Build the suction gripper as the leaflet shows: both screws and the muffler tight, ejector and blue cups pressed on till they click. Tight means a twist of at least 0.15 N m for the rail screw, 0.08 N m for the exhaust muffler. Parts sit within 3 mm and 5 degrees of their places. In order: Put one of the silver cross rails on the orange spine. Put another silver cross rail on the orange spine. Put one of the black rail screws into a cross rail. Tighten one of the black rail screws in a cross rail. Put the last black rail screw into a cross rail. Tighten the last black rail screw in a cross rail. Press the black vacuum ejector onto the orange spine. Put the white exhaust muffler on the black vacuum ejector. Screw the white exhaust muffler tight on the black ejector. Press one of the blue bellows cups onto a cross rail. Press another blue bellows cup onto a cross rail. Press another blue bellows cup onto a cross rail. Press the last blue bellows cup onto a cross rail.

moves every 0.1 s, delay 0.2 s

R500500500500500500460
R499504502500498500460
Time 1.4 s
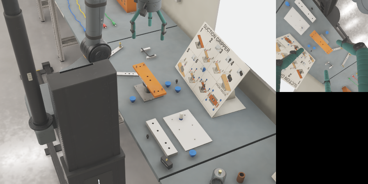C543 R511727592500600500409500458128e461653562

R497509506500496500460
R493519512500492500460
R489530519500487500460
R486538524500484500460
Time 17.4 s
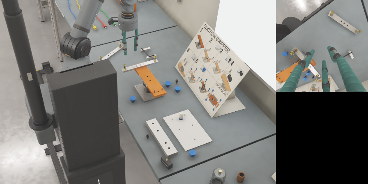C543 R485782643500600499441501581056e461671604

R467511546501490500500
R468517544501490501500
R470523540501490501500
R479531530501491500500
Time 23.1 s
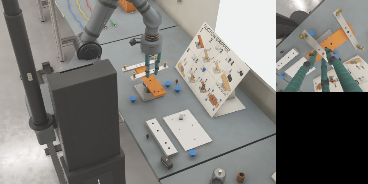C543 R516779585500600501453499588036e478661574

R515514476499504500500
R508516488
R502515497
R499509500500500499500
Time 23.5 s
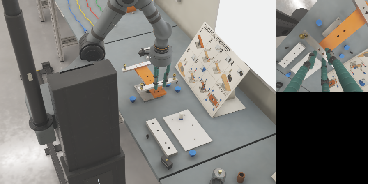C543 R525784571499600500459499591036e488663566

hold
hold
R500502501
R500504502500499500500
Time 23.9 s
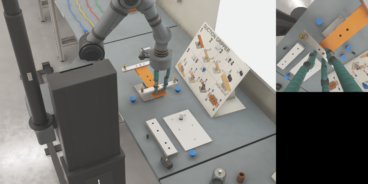C543 R525787571500600500459500591036e491665566

R500503501
R500502500
R500503500
R500504500
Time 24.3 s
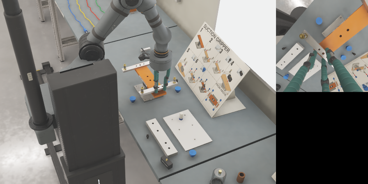C543 R525789572500600500458500591036e492666567

hold
hold
hold
R500502500
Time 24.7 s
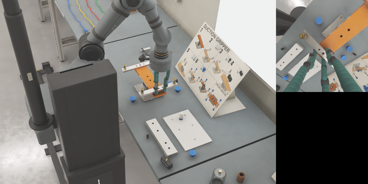C543 R525790572500600500458500591036e493667567

R500505500
R500505500
R500504500
hold
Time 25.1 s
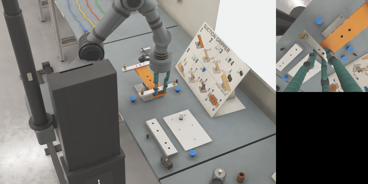C543 R525792572500600500458500591036e494668567

R500501500
hold
hold
R500501500500500500510
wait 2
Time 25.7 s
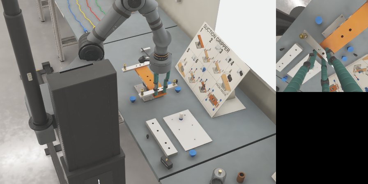C543 R525792572500600500458500591036e495668567

hold
hold
hold
hold
hold
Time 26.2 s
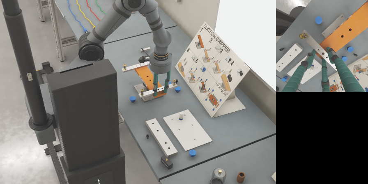C543 R525793572500600500458500591046e495668567

R500494500
R500485500
R503475504
R507471511500499500478
R515476524500491500500
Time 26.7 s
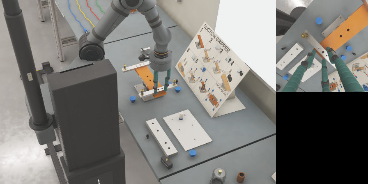C543 R525788572500600500458500591046e493666567

R523485537500481500500
R528495545500469501500
R530503548500460501500
R530509547500456500500
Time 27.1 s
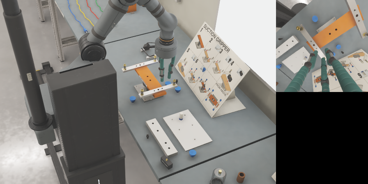C543 R532779584500600500440500580028e490664570

R529515546501456499500
R526525543502464499500
R523534536501474499500
R516541525501485499500
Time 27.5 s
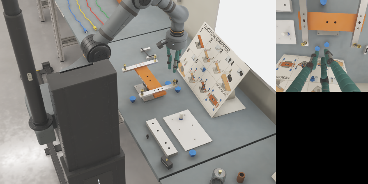C543 R545784604499600499404499529024e502674581

R509543514
R504534506
R501521502
R500510500
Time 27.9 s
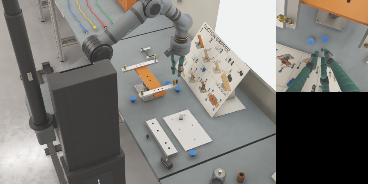C543 R551801614499600498401499511024e511690590

hold
hold
hold
R501505500
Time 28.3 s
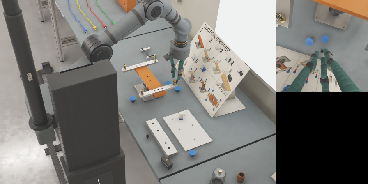C543 R551805614500600500401500511024e513693591

R501509500
R501512501
R501513501
R500512500
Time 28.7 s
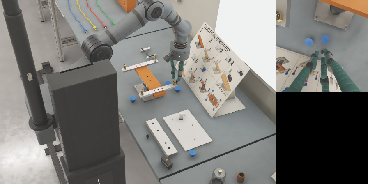C543 R551807614500600500401500511024e513694591

R500509500
R500505500
hold
hold
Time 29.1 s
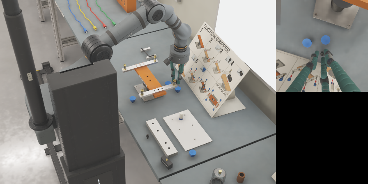C543 R551812614500600500401500511024e515698592

R500500500500500500476
hold
hold
hold
hold
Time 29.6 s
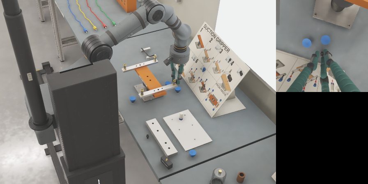C543 R551812614500600500401500511017e515698592

hold
hold
hold
hold
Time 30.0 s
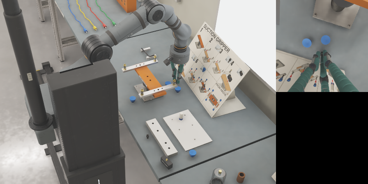C543 R551812614500600500401500511012e515698592

hold
R500492500500499500500
R499481500500496500500
R495467500500488500500
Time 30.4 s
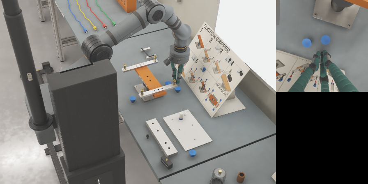C543 R551812614500600500401500511012e515698592

R489457501500479500500
R476455503499474501500
R464459505499472501500
R454468507499472501500
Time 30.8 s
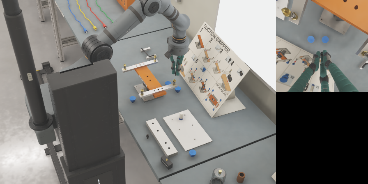C543 R548796614501600501401501488012e510688590

R448478508499472501500
R445487508499472501500
R443492509499472501500
R445498509499473501500
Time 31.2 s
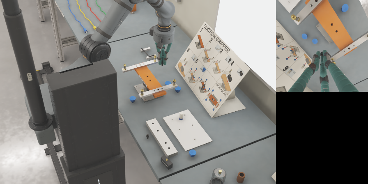C543 R528784617501600501415501448012e494672589

R451503507499477501500
R467508504500486501500
R483511503
R494508501
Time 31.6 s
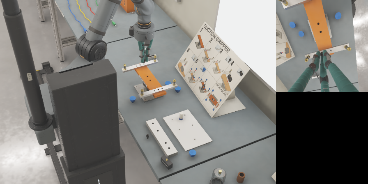C543 R505784620501600500439500421012e480666591

hold
hold
R499500500
R499501500
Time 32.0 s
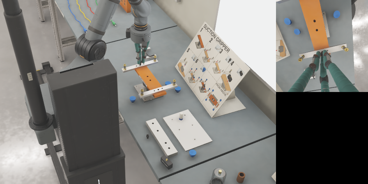C543 R503786621500600500441500419012e478666593

R499502500
R500503500
R500503500
R500503500
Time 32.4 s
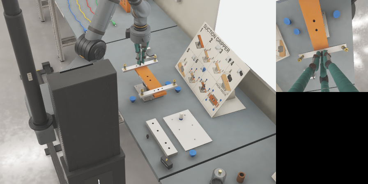C543 R502787621500600500441500419012e478666593

hold
hold
hold
R500503500
R500506500500504500500
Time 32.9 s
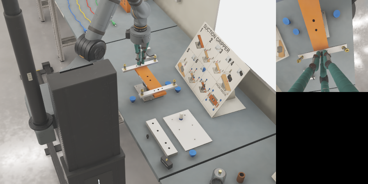C543 R502788621500600500441500420012e479667594

R500505500500523500500
R500502500500543500500
R500501500500552500500
R500501500500554500500
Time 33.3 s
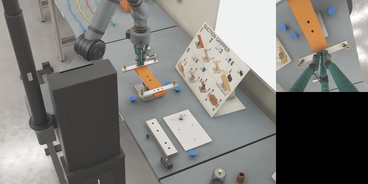C543 R502789621500600500423500437012e479668595

R500501500500554500500
R500501500500554500500
R500501500500555500500
R500501500501555500500
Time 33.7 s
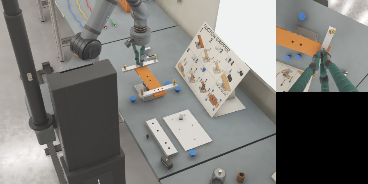C543 R502789621500600500401500513012e477669595

R500501500501554500500
R500501500500554500500
R500501500500554500500
R500501500501554500500
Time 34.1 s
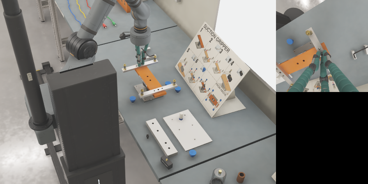C543 R502789621500600500443500582012e475670595

R500501500501554500500
R499501500500555500500
R500501500500555500500
R500501500500555500500
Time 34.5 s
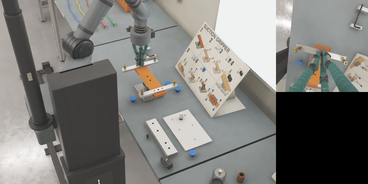C543 R502789621500600500522500598012e473671595

R500501500500554500500
R500501500500554500500
R500501500500554500500
R500501500500554500500
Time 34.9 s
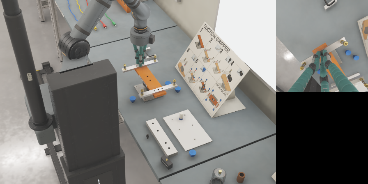C543 R502789621500600501587500549012e471672595

R500501500500554500500
R500501500500554500500
R500501500500554500500
R500502500500551500500
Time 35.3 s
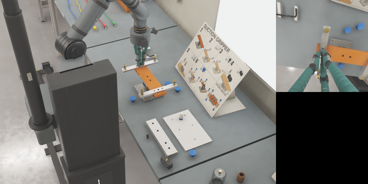C543 R502789621500600500595500469012e469674595

R500502500500531500500
R500502500500511500500
hold
hold
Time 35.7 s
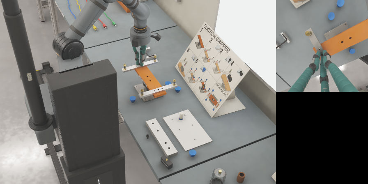C543 R502789621500600500561500421011e468675595

R500502500500499500511
hold
hold
hold
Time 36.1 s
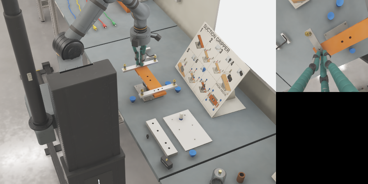C543 R502789621500600500561500421013e468675595

hold
hold
R500500500
R500496500
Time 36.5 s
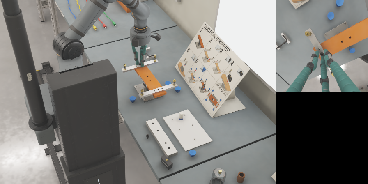C543 R502789621500600500561500421022e468675595

R500494500500487500500
R500496500500463500500
R500499500500447500500
R500500501500442500500
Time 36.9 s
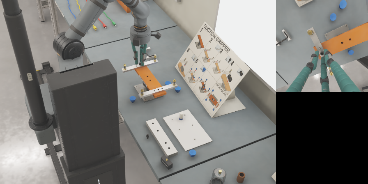C543 R502788621500600500572500431023e468674594

R501500500500442500500
R500500500500442500500
R500500500500443500500
R500500500500443500500
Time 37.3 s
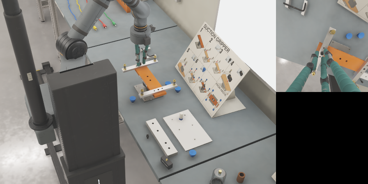C543 R502788621500600500599500512023e469673595

R500500501500442500500
R500500500500442500500
R500500500500443500500
R500501500500443500500
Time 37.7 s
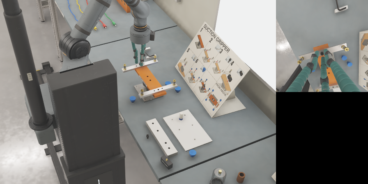C543 R502788621500600500554500584023e470671595

R500500500500442500500
R500500500500443501500
R501500500500443501500
R500500499500443500500
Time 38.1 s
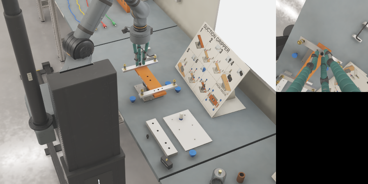C543 R502788621500600500469500595023e472670595

R500500500500443500500
R500500500500443500500
R500500500500443500500
R500500500500442500500
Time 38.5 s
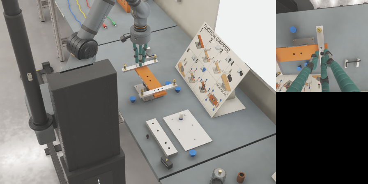C543 R502788621500600500407500537023e474669595

R500500500500443500500
R500500500499442500500
R500500500499443500500
R500500500500443500500
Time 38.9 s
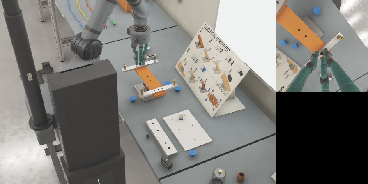C543 R502788621500600500412500452023e477668594

R500501500500443500500
R500502500500443500500
R500502500500443500500
R500503500500442500500
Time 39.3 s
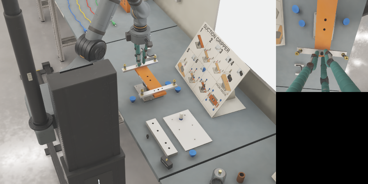C543 R502788621500600500481500402023e479667594

R500502500500456500500
R500501500500480500500
R500500500500495500500
hold
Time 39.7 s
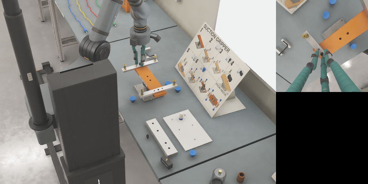C543 R502789621501600500551500414023e481667593

hold
R500502500
R500503501500500500477
hold
hold
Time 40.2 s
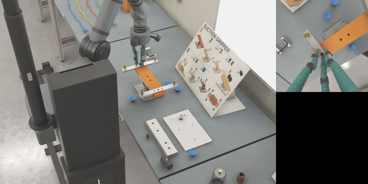C543 R502789621501600500552500415023e481667593

hold
hold
hold
R501501501500505500500
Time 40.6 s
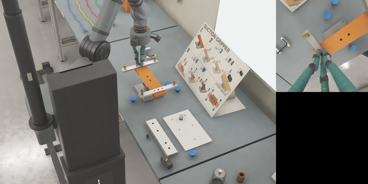C543 R502789621500600500553500415013e481667594

R500501501500525500500
R500501501500546500500
R500501501500555500500
R500501500501558500500
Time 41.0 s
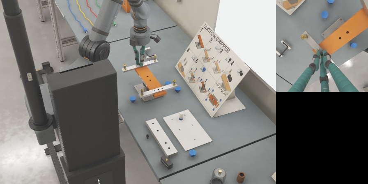C543 R502789621500600500538500407012e481668594

R500501500501559501500
R500501500500558501500
R500501501500558501500
R500501500500557500500
